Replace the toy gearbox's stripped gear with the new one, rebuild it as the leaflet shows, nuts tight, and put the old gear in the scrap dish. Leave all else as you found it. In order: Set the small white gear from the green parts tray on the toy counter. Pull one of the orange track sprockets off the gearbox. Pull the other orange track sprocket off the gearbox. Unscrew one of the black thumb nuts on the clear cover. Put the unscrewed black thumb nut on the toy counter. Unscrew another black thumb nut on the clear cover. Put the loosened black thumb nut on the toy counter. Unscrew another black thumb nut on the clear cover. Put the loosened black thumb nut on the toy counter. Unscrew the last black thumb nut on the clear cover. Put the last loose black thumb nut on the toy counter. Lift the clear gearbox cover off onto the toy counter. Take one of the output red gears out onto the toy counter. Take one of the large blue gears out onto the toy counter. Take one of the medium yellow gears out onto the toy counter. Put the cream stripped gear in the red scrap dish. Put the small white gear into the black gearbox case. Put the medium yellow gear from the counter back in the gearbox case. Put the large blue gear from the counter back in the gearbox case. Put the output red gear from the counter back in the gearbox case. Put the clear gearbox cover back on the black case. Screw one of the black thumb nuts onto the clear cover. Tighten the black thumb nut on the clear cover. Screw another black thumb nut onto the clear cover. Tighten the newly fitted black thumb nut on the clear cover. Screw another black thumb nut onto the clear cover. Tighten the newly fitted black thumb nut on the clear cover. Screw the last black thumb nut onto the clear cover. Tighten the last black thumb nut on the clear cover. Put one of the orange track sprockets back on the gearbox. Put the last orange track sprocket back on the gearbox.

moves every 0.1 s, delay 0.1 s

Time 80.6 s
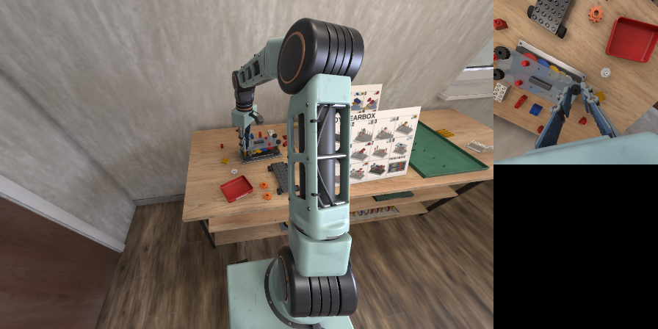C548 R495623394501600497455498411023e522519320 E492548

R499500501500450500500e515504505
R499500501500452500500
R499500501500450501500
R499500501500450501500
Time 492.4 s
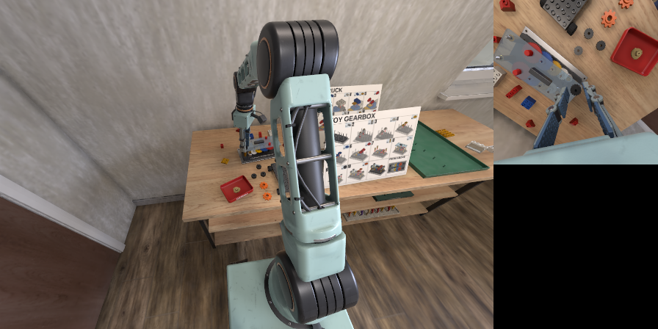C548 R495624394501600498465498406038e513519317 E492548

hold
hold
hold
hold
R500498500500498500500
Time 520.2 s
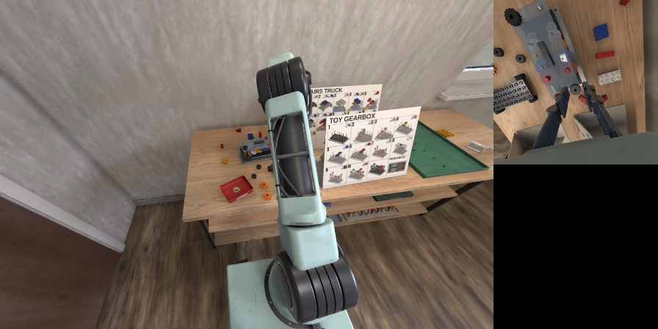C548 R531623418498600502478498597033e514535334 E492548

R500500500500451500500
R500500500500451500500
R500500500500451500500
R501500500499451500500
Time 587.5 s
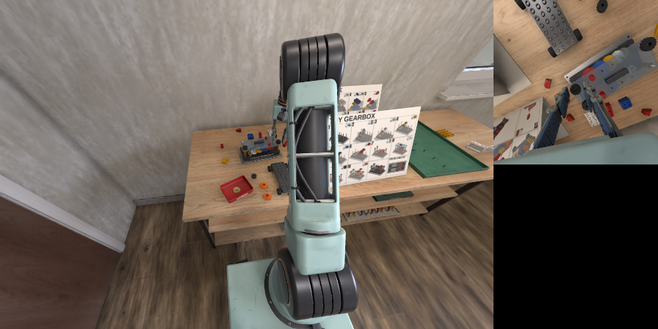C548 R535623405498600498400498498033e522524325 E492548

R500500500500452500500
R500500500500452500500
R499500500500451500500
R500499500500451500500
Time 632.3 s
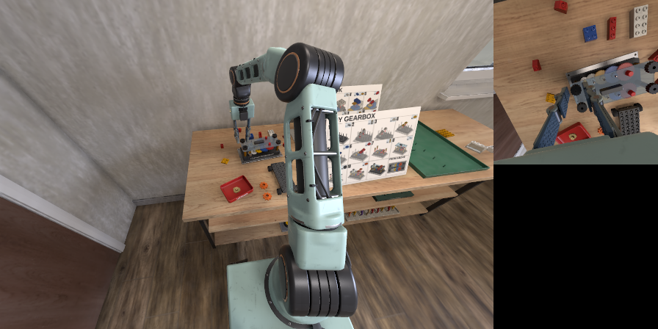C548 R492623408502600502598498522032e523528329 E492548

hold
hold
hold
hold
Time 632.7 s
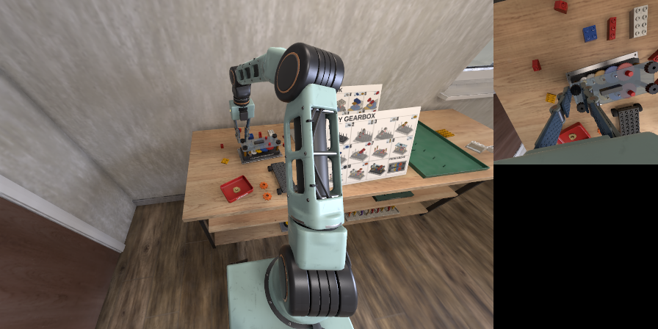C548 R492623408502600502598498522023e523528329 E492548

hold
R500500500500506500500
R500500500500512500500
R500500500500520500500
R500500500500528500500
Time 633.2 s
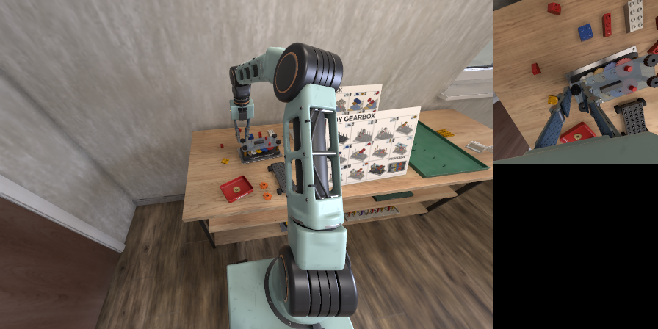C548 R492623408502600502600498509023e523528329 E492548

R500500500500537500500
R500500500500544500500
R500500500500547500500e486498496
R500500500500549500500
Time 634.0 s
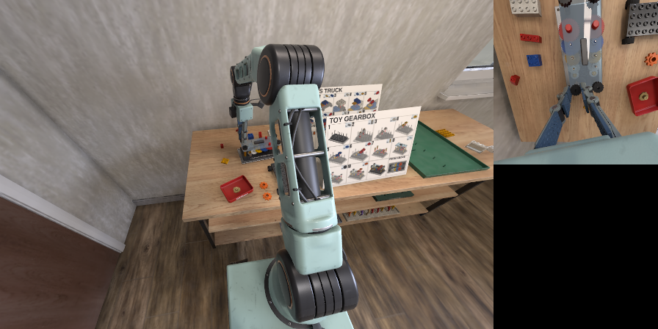C548 R493623407502600499531498405023e514527327 E492548

R499500500500549500500
R499500500500549500500
R499500500499548500500
R499500500499549500500
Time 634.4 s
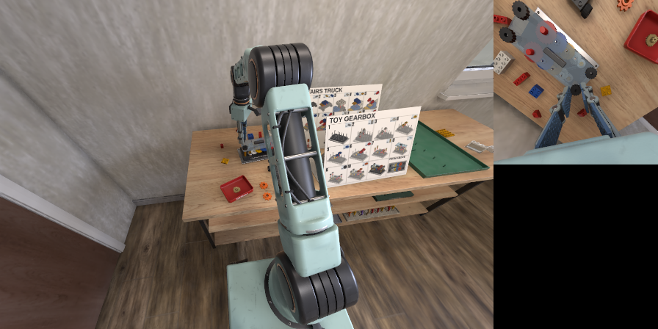C548 R492623406501600498458498409023e509527326 E492548

R499500500500548500500
R499500500500548500500
R499500500500548500500
R499500500500549500500e486502497
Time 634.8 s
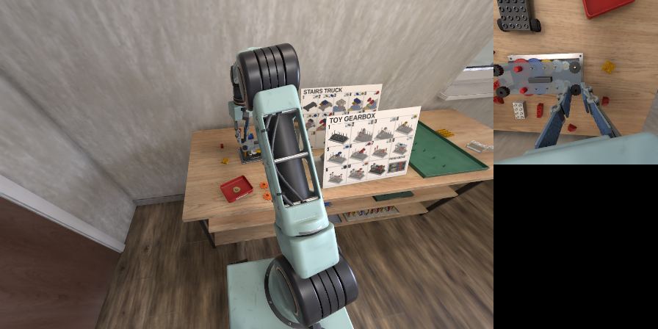C548 R491623406499600498408498462023e505527325 E492548

R500500500500549500500
R500500500500549500500
R500500500500549500500
R500500500500549500500
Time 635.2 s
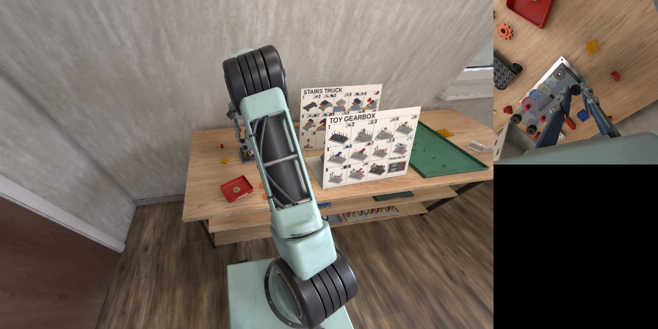C548 R491623406498600499406498535023e499528324 E492548

R499500500500549500500
R499500500500549500500
R499500500500549500500
R499500500500548500500
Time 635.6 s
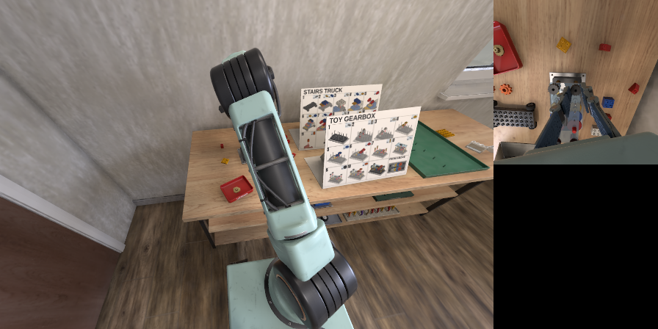C548 R490623407497600501456498590023e495530323 E492548

R500500500500549500500
R500500500500548500500e485506498
R500500500500549500500
R500500500500548500500
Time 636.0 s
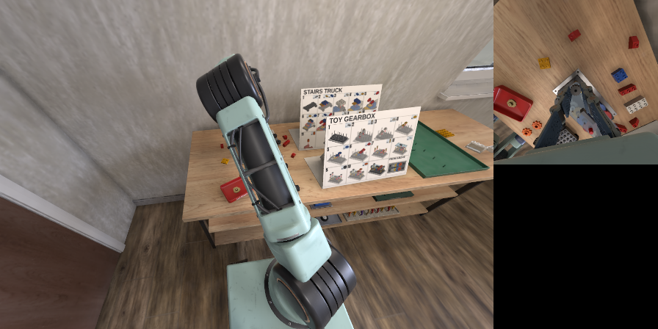C548 R491624408498600502528498596023e489532322 E492548

R500500500500548500500
R500500500499547500500
R500500500499541500500
R500500500500533500500
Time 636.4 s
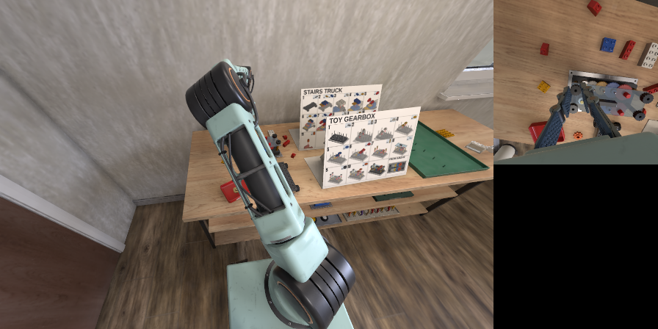C548 R492624408500600502584498554023e484535322 E492548

R500500500500523500500
R500500500500514500500
R500500500500507500500
hold
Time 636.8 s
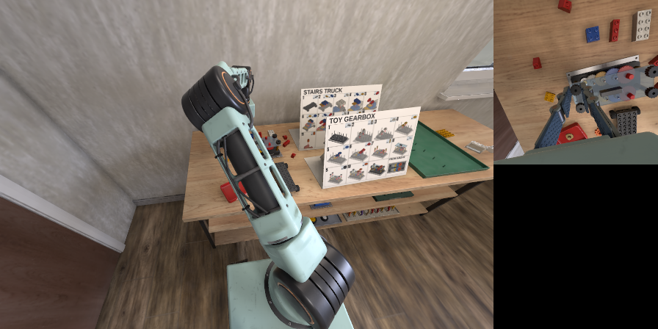C548 R492624408501600502597498526023e482536322 E492548

hold
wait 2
R500500500500500500515
R500500500500500500510
hold
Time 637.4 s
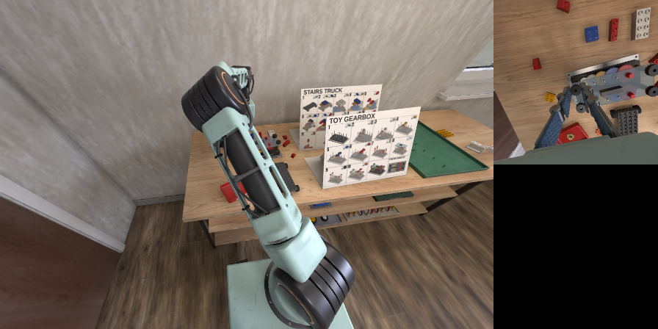C548 R492624408501600502597498525029e482536322 E492548

hold
hold
hold
R500500500500495500500
R500500500500489500500
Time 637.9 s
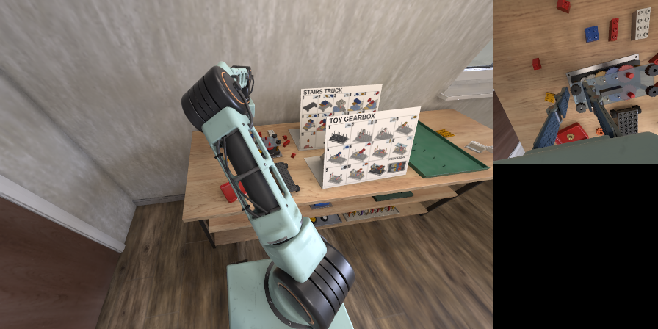C548 R492624408501600502597498525033e482536322 E492548

R500500500500480500500
R500500500500472500500
R500500500500463500500
R500500500500456500500
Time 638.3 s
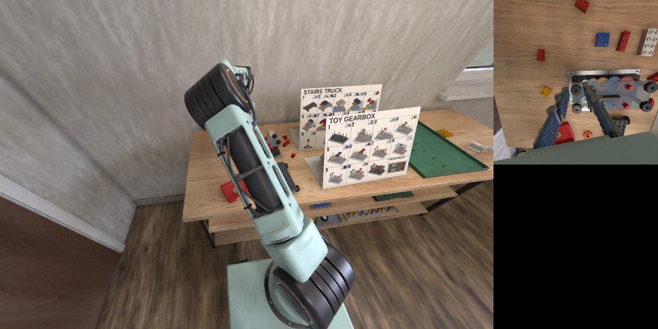C548 R491624408500600503586498552033e484535322 E492548

R500500500500453500500e508496501
R500500500500451500500
R500500500500451500500
R501499500500452500500
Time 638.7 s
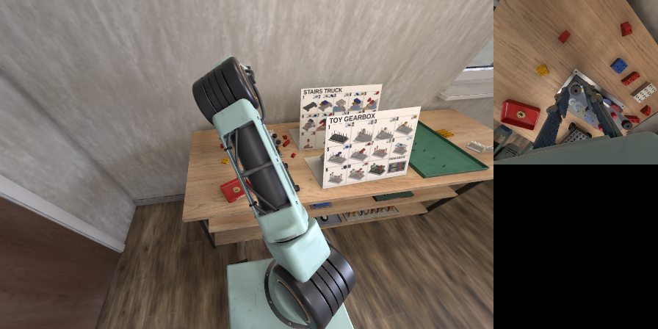C548 R491624408499600502531498595033e488532322 E492548

R500500500500451500500
R499500500500451500500
R500499500500452500500
R500499500500452500500
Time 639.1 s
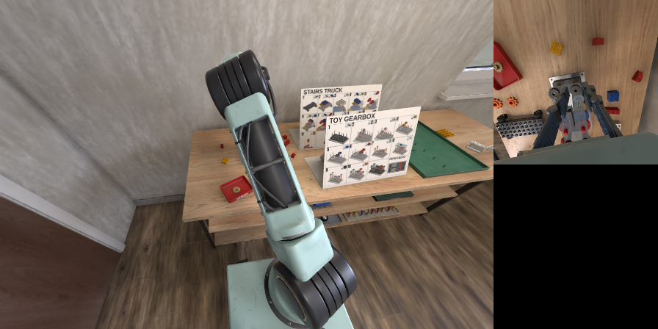C548 R490624407498600501458498591033e493530323 E492548

R500500500500452500500
R500500500500452500500
R500500500500451500500
R500500500499452500500
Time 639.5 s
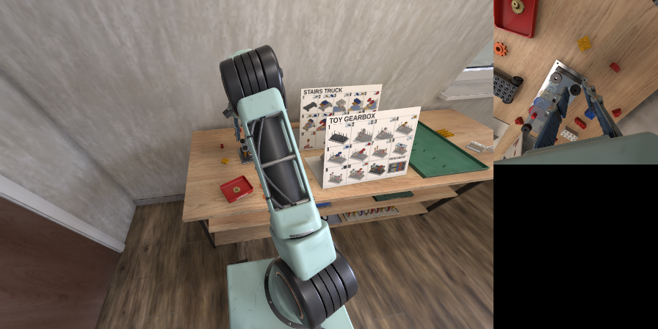C548 R491623406498600500407498537033e499528324 E492548

R500500499499452500500e508499502
R500500500500452500500
R500500500500451500500
R500500500500452500500
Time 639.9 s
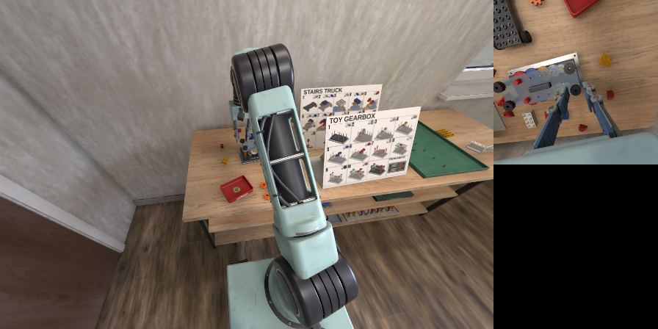C548 R491623406499600498406499465033e503527325 E492548

R500500500500451500500
R500500500500451500500
R500500500500452500500
R500499500500452500500
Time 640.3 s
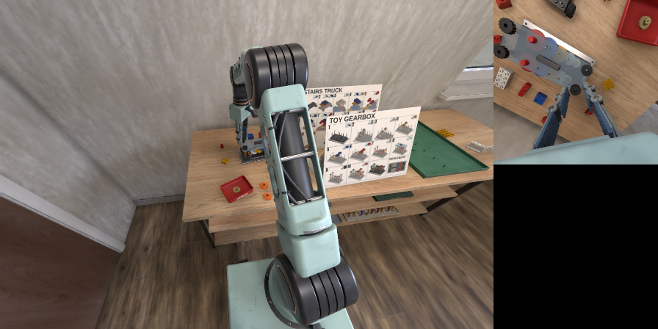C548 R492623406501600498456499410033e508527326 E492548

R500499500500451500500
R500500500500451500500
R500501500500452500500
R500500500499452500500
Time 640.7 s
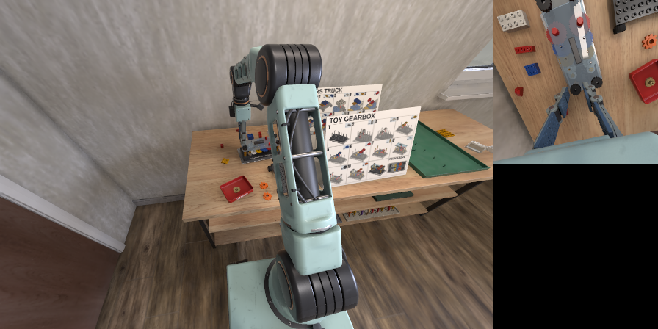C548 R492623407502600499528499404033e513527327 E492548

R500500500499452500500e508501503
R500500500500451500500
R500500500500452500500
R500500500500454500500
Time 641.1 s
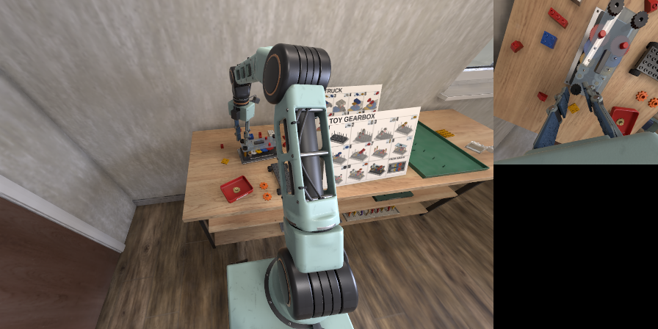C548 R492623408503600500586498449033e518527328 E492548

R500500500500460501500
R500500499500467500500
R500500500500476500500
R500500500500486500500
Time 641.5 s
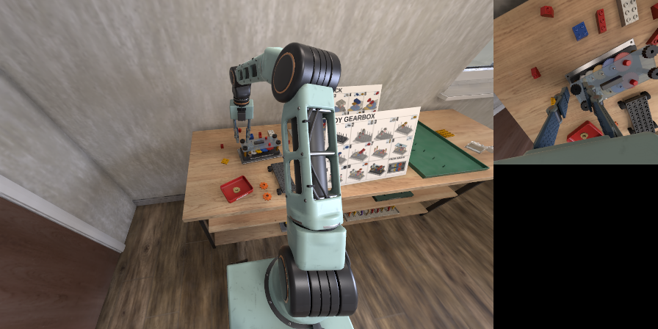C548 R492623408502600502600498508033e522528329 E492548

R500500500500494500500
R500500500500498500500
hold
hold
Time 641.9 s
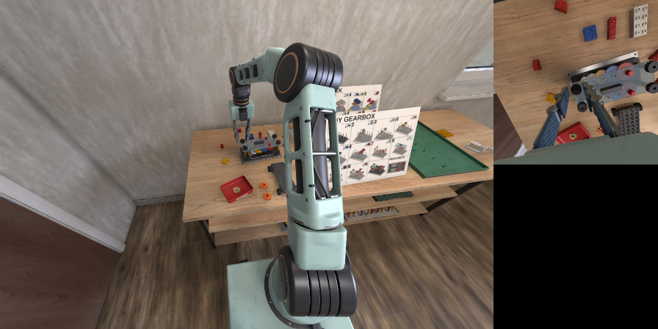C548 R492623408502600502598498522033e523528329 E492548

R500500500500500500477
hold
hold
hold
hold
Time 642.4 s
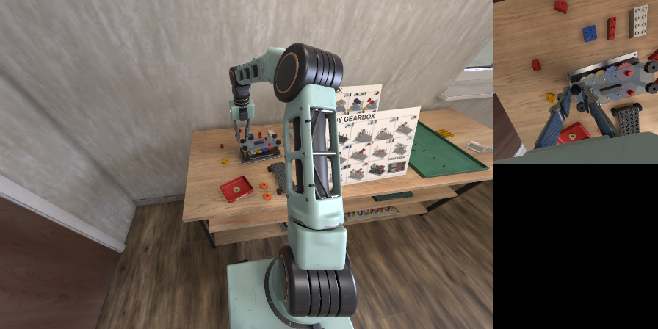C548 R492623408502600502598498522024e523528329 E492548

hold
hold
hold
R500500500500505501500
R500500499500512501500
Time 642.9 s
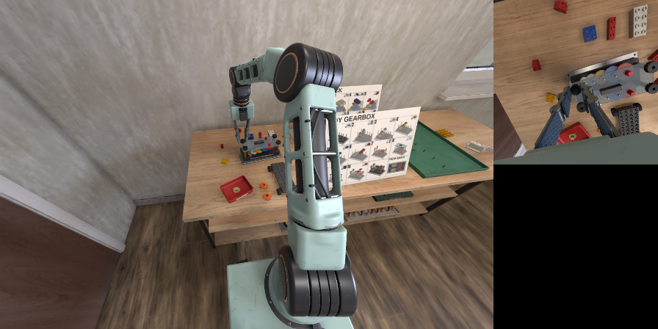C548 R492623408502600502598498521023e523528329 E492548

R500500500500520500500
R500500500500529500500
R500500500500538500500
R500500500500543500500
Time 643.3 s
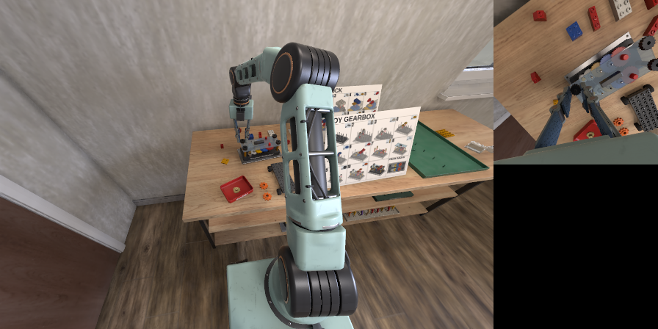C548 R492623408502600501599498483023e521528329 E492548

R500500500500546500500
R499500500500549500500
R499500500500549500500
R499500500500549500500
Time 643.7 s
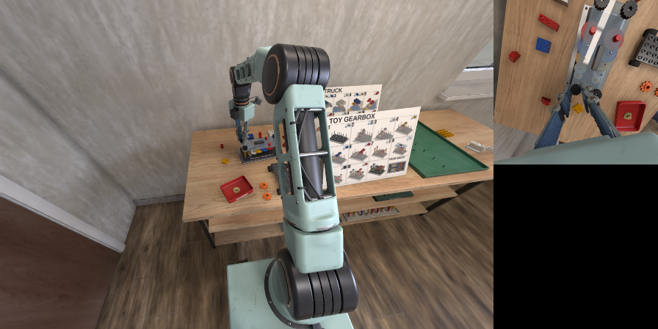C548 R493623407503600499563498423023e516527328 E492548

R499500500500548500500e486500496
R499500500500548500500
R499500500500549500500
R499500500500548500500
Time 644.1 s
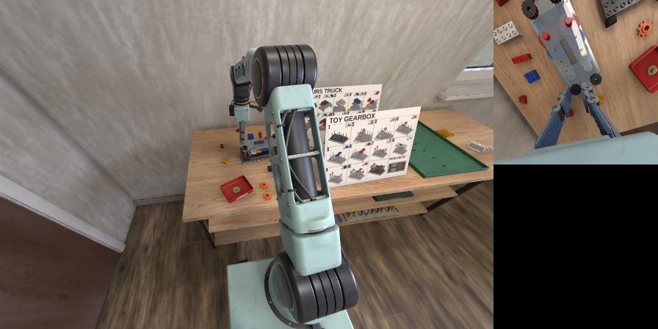C548 R492623406501600498494498400023e511527326 E492548

R499500500500548500500
R499500500500548500500
R500500500500549500500
R500501500500549500500
